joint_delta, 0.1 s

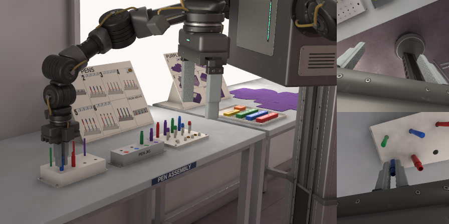R joints 76 21 -111 55 -62 4 3, 609 -280 930, 0 0 -100, -83 -55 0, 11. L joints -31 134 26 119 -60 25 148, 435 414 1271, 0 0 -100, 0 -100 0, 110. Torso joints 937. Base. Camera 730 1197 1465, -29 -93 -25, -96 29 3

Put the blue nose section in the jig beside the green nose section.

R505503502507495499503489 B500500500
